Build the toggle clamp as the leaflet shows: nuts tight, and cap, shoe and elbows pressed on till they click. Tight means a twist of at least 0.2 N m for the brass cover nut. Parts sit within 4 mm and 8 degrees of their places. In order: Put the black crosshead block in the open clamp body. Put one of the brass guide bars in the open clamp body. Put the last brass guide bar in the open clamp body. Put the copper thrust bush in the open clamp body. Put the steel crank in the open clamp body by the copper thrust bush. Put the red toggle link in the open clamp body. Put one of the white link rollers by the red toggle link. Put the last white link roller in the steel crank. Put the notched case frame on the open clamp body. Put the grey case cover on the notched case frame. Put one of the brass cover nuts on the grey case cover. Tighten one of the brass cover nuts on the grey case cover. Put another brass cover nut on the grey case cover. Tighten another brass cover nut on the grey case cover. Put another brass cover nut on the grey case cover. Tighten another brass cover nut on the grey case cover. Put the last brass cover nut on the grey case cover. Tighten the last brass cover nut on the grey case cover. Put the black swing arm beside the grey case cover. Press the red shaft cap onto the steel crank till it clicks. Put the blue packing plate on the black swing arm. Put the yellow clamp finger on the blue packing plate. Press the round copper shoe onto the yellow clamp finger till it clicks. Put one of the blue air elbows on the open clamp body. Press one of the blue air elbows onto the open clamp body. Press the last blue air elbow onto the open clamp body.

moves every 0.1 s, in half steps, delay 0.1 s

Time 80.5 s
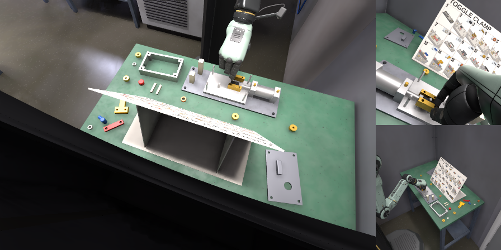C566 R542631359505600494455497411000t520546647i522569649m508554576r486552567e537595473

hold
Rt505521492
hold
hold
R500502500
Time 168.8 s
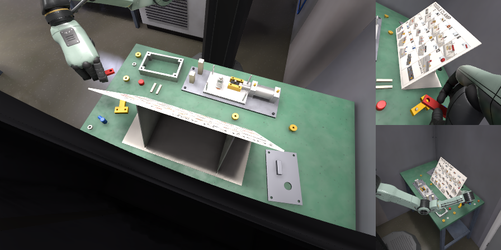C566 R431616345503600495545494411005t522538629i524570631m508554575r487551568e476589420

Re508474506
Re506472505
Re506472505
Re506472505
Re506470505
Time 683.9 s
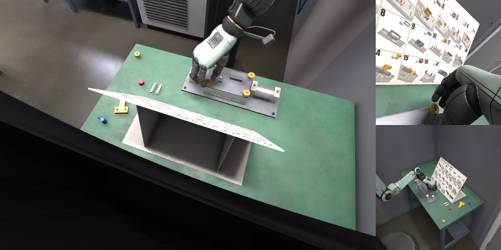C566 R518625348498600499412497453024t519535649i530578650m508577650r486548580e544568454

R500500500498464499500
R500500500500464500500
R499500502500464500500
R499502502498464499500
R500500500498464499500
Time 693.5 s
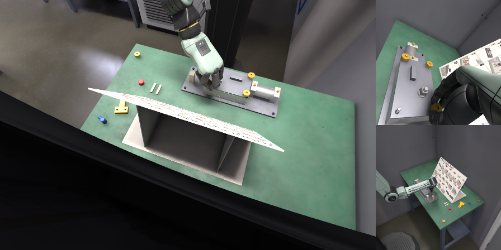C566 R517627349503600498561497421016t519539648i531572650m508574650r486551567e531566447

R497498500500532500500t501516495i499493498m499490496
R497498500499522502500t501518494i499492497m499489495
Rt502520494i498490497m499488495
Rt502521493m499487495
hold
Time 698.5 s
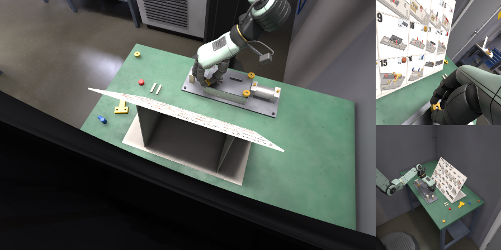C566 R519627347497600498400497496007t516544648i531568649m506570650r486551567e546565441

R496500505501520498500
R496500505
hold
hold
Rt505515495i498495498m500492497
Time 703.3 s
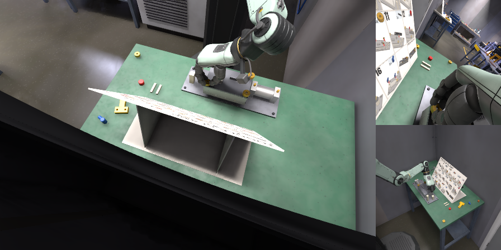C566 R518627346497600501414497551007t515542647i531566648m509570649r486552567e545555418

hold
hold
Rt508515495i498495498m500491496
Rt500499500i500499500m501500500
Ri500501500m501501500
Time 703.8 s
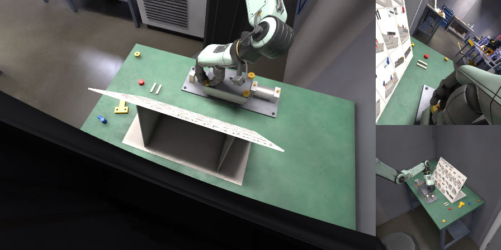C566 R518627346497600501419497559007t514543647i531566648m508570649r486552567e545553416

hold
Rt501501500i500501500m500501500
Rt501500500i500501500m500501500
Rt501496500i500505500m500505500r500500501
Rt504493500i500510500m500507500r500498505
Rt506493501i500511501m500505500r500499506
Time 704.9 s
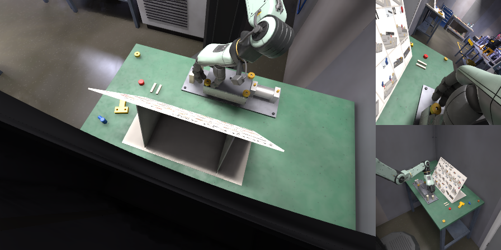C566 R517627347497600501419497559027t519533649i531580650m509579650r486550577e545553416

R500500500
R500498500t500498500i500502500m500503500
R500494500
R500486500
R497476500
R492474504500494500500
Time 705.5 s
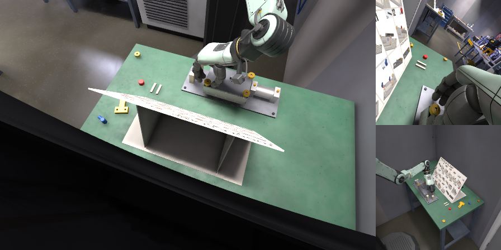C566 R518626347497600501419497559031t519531649i531581650m509581650r486548579e545554417

R484478508500486500500
R474486515500478500500
R464490518500472500500
R459494522500466500500
R456494522500464500500
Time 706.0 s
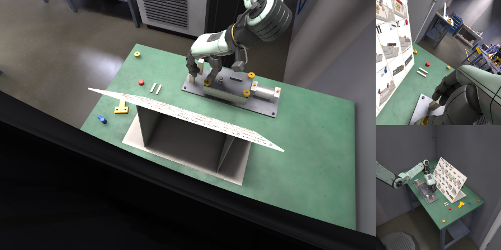C566 R512620349497600501411497546031t519531649i531581650m509581650r486548579e543559426

R456496522500464500500
R457496521500466500500
R459496522499466502500
R459498525499466502500
R461500526499466502500
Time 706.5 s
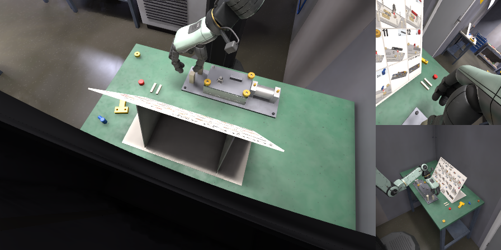C566 R500619355498600500401498513031t519531649i531581650m509582650r486548579e541565442

R464502525499464502500
R464504528500464500500
R464504528500464500500
R464504528499464502500
R464504528499466502500
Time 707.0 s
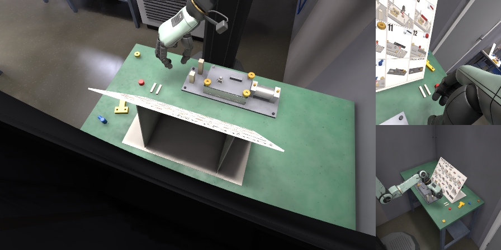C566 R490619363498600500403498478031t519531649i531581650m509582650r486548579e540569458

R465506527499466502500
R465506527499464502500
R464506528500464500500
R464506528498466499500
R465506527497466500500
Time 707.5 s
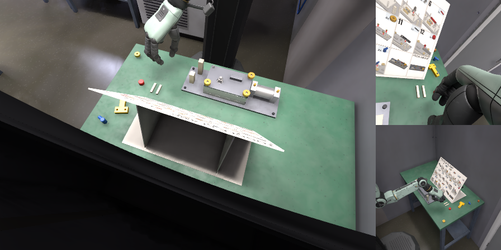C566 R480621371498600499416498446031t519531649i531581650m509582650r486548579e542570468

R464504528499464502500
R466504529502464501500
R467506528500466500500
R465506527500466500500
R462506527500464500500
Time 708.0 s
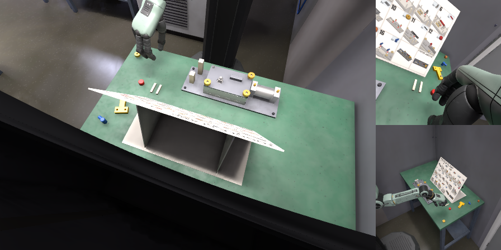C566 R470622379499600498439498421031t519531649i531581650m509582650r486548579e542570470

R462506527500464500500
R464508525500466500500
R465514527502466501500
R464518528502464501500
R464524528500464500500
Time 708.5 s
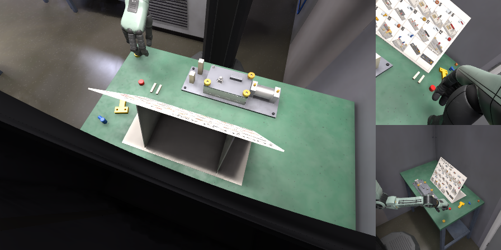C566 R460625387500600497469497405031t519531649i531581650m509582650r486548579e535570466

R462526527500464500500
R461526526500466500500
R462526524500468500500
R470524520500470500500
R479522514502476501500
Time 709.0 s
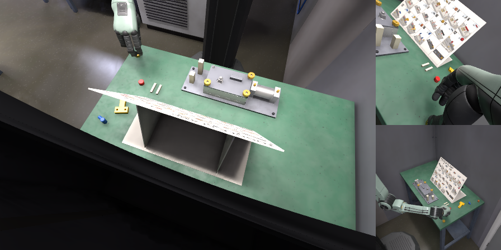C566 R449632394501600497503497400031t519531649i531581650m509582650r486548579e520567462

R486518512502482501500
R492510507500490500500
R496504502500496500500
R500502500
hold
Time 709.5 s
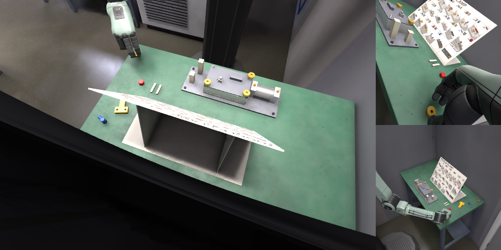C566 R446636397501600497518497402031t519531649i531581650m509582650r486548579e513564460

R500500500
hold
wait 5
R500504500
R500508500
R500510500
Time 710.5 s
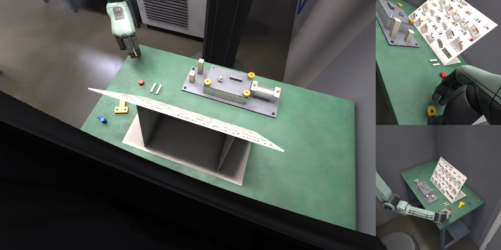C566 R446636397501600497518497402031t519531649i531581650m509582650r486548579e513564460

R503514500501498498500
R503516500
R500516500
R500512500
R500506500
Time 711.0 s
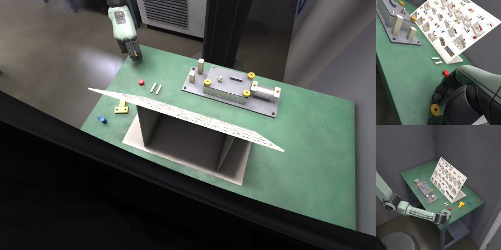C566 R446640397502600498519497402031t519531649i531581650m509582650r486548579e511564459

hold
hold
hold
Rt501504500i500496500m500496500
Rt501505500i500495500m500495500
Rt500505500i500495500m500495500
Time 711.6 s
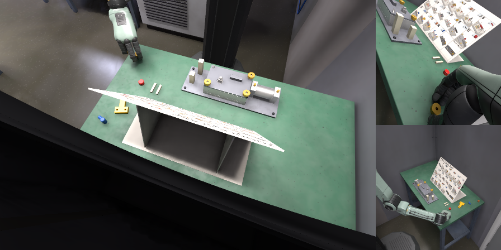C566 R446641397502600498519497402027t519533649i531579650m509579650r486548579e511564459

Rt500504500i500494500m500495500
Rt500504500i500495500m500495500
Rt500499500i500494500m500495500
Rt500504499i499498499m499498499
R500502500t501513496i499495498m499496497r500501497
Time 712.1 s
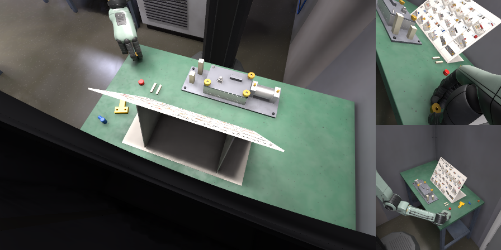C566 R446641397502600498519497402018t519536649i531573651m509574650r486548579e511564459

Rt502521493i498493497m499494496r500500496
R500500500t502520494i498492497m500492497
Ri498491497m500491497r500500497
Rr500500497
Rr500501497
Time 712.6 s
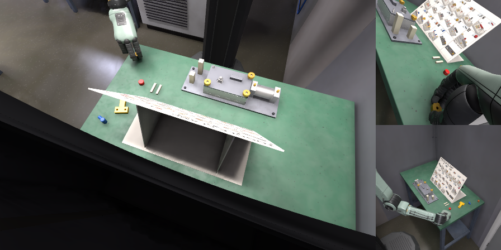C566 R446641397502600498519497402014t520540648i531572650m508573650r486549574e511564459

Rr500501497
hold
Rt500517494r500501497
hold
Rr500501497
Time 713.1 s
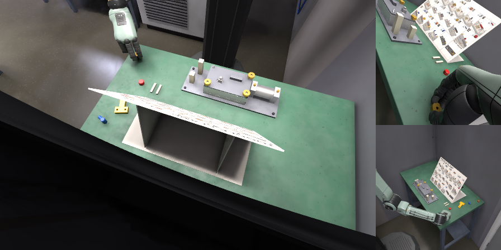C566 R446641397502600498519497402014t520540648i531572650m508573650r486550571e511564459

hold
hold
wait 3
R500496500
R500484500e502486501
R500470500e502470501
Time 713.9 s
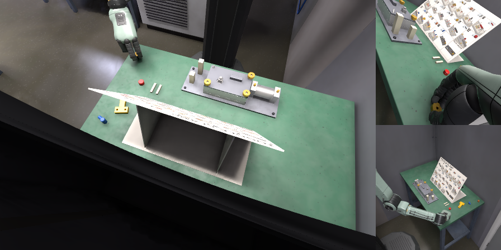C566 R446641397502600498519497402014t520540648i531572650m508573650r486551568e511564459

R500466500t499517495i499490497r500501500e500462500
R500474500e500470500
R500488500
hold
hold
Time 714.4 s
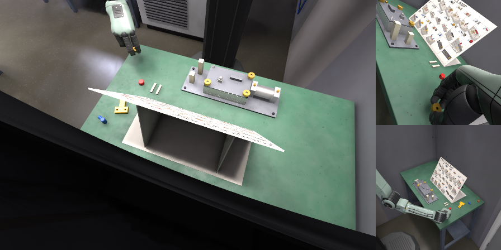C566 R446634397501600498519497402014t519539648i531571650m508573650r486552568e511557459

hold
R503498500
R508494499500496500500
R518490496500490500500
R532484491500480500500
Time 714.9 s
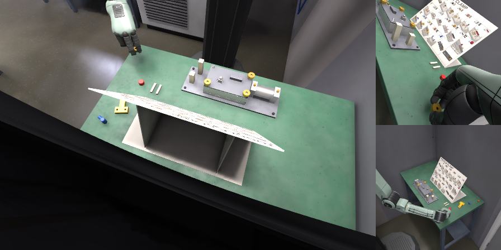C566 R447633397502600498521497402014t519539648i531571650m508573650r486552568e512557459

R547478487500472500500
R554474485500470500500
R554472485500468500500
R555470483500466500500
R558472483500466497500
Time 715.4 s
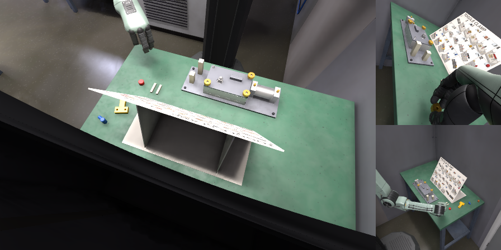C566 R460627393501600498547498412014t519539648i531571650m508573650r486552568e516558458

R559476484500466497500
R560480483501466498500
R562486481501468498500
R563490479500468497500
R563490479500468497500
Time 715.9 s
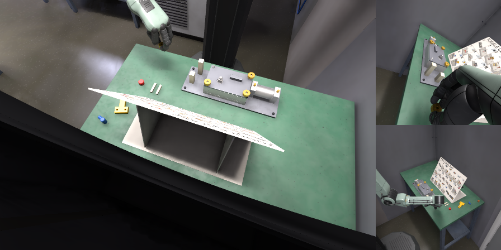C566 R475621389501600499570498429014t519539648i531571650m508573650r486552568e520559456

R563492479498468499500t502518494
R564494481498468499500
R564492481501470498500
R563492479501470498500
R561494478500470497500
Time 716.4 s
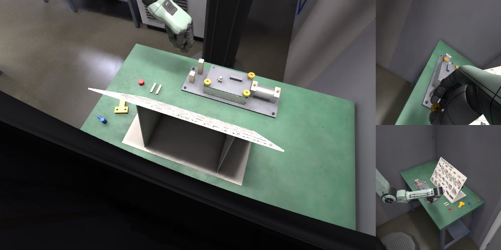C566 R493619383502600500588498453014t519540648i531571650m508573650r486552568e524559453

R558494479500468497500
R553496479500468500500
R548498479500466500500
R545498476500466497500
R542498477500466497500
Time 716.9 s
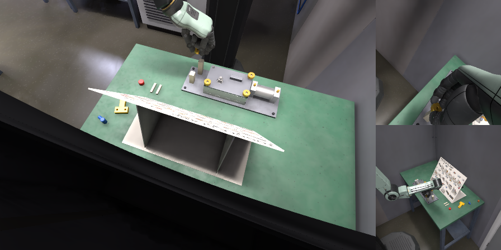C566 R509618377502600500599498487014t519540648i531571650m508573650r486552568e526558447

R541502475500464500500
R537504477500466500500
R533504480498468499500
R526506482501472498500
R519508484501474498500
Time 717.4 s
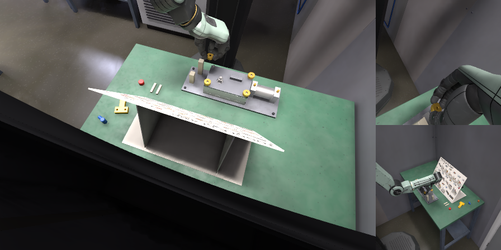C566 R519619370502600501598498519014t519540648i531571650m508573650r486552568e526555437

R512510487498478499500
R508510489500480500500
R509508492500484500500
R505504494500490500500
R501502498
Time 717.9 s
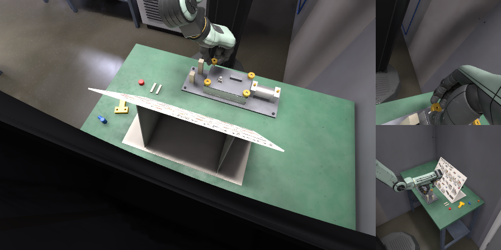C566 R522622367502600502593497537014t519540648i531571650m508573650r486552568e526552429

hold
hold
R500500500
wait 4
R502502501500496500500
R502506501500492500500
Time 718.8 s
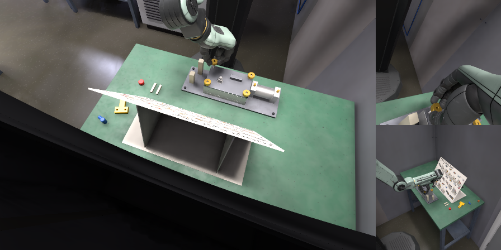C566 R522622367502600502592497538014t519540648i531571650m508573650r486552568e526551428

R502506501500490500500
R500506500500492500500
R500504500
Rt502517495i497491497m500490496
hold
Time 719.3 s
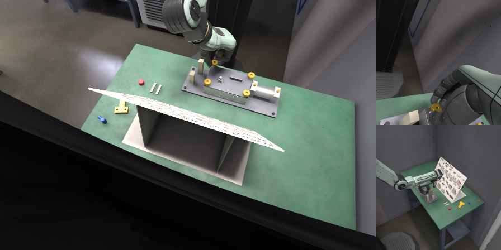C566 R523623367502600502590497544014t519540648i531571650m508573650r486552568e527551426

hold
hold
hold
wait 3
R499502502
R499504502
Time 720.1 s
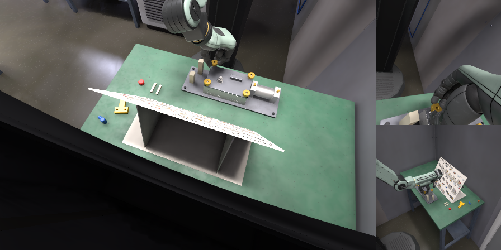C566 R523623367502600502590497544014t520539648i530571650m508573650r486552568e527551426

R500504503
R500504500
R500502500
hold
hold
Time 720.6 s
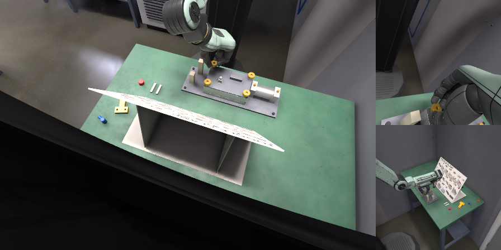C566 R523625367502600502590497544014t520539648i530571650m508573650r486552568e526551426

R500502500
R500504500t500518494m500491496
R500506500
R500506500
R500506500
R500504500
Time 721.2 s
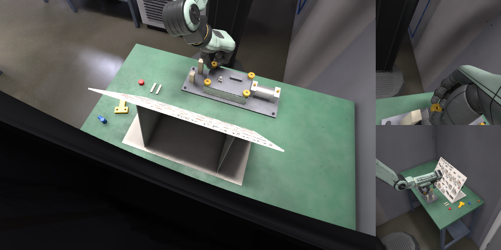C566 R523626367502600502590497544014t519539648i530571650m508573650r486552568e526551426

hold
hold
R500504500499514502500
R499504502499530502500
R499502502500538500500
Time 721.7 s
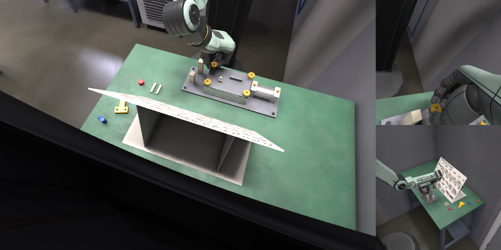C566 R523626367502600502592497540014t519539648i530571650m509573649r486552568e526551427

R500504500500538500500
R500504500500538500500
R500502500500538500500
R499502502498538499500
R499502502498538499500
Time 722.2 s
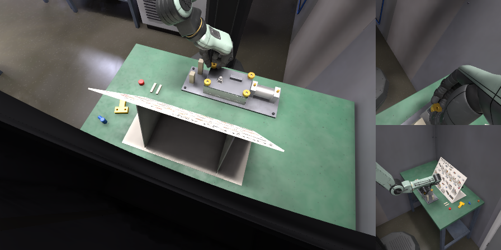C566 R523626367502600502600498509014t519539648i530571650m509573649r486552568e527555436

R500502500500538500500
R500502500499538502500
R500502500499538502500
R500502500500536500500
R499502502500536500500
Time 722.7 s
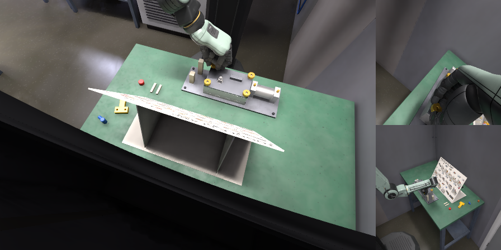C566 R523626368503600500595498470014t518539648i530571650m509573649r486552568e531559447

R499502502500538500500
R499504502500538500500
R499504502499538502500
R500502500499538502500
R500502500500538500500
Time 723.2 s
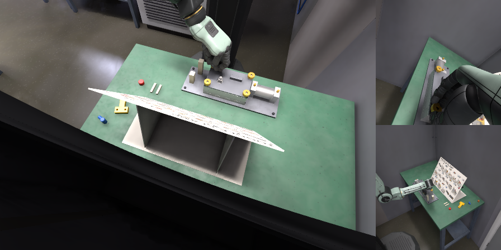C566 R524626368503600499579497439014t518539648i530571650m509574650r486552568e536562458

R499502502500538500500
R499502502499538502500
R499502502499538502500t503517495
R499502502500538500500
R499502502500538500500
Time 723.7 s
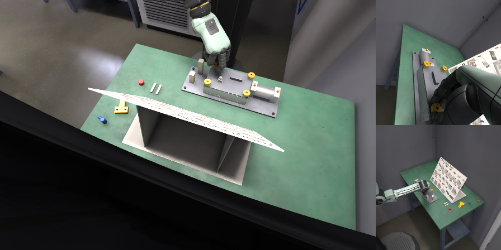C566 R524626368502600498553497415014t519539648i530572650m509574650r486552568e542563468

R499502502499536502500
R499502502499536502500
R500502503500538500500
R500502503500538500500
R499504502500538500500
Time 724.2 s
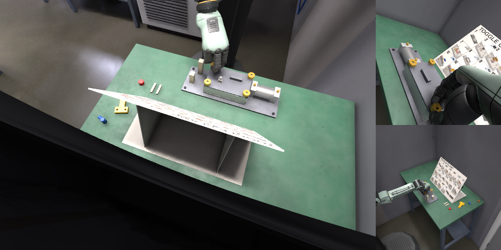C566 R525626368502600498520497402014t520539648i530572650m509573649r486552568e546563476

R500502503500538500500
R500502503500538503500
R500504503500538503500
R500502503500538500500
R499502502500536500500t500517495
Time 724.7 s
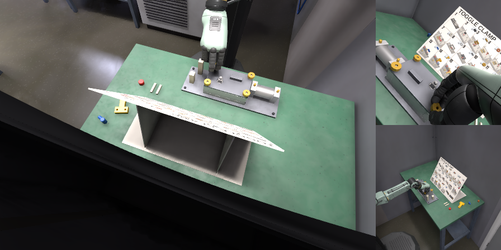C566 R525626368500600497487497401014t520540648i530572650m509573649r486552568e546563482

R499502502500536500500
R499502502500538500500
R499502502502538501500
R499502502502538501500
R499502502500538500500
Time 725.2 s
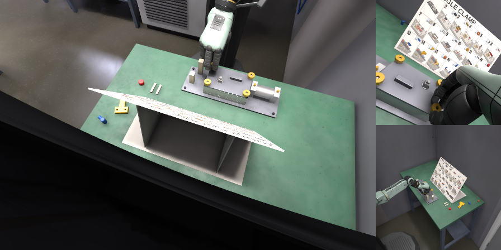C566 R525626367500600497454497411014t520539648i530572650m509573649r486552568e545563482

R499502502500536500500
R499502502502536501500
R499502502502538501500
R499502502500538500500
R499502502501536498500
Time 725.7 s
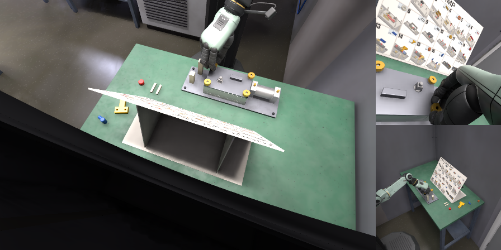C566 R526626367498600497425497433014t520539648i530572650m509573649r486552568e544563477

R499502502503536500500
R499502502502536501500
R499502502502536501500
R499502502503538500500
R499502502501538498500
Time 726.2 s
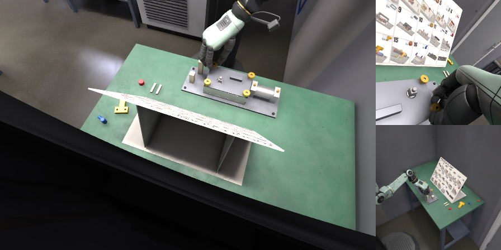C566 R525626366497600498407497464014t520539648i530572650m509573649r486552568e545563467

R499502502501536498500
R499502502503536500500
R499502502502536501500
R499502502500536500500
R500502503501536498500
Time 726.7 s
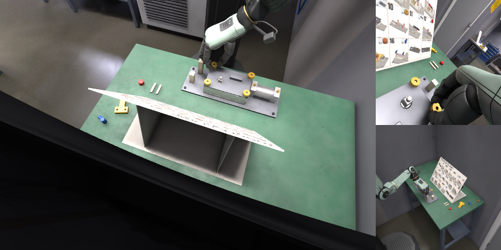C566 R525626366497600499400497502014t520539649i530572650m509573649r486552568e546562456

R499502502503538500500
R499502502503538500500
R500502503501536498500
R500502503501536498500
R499502502501536498500
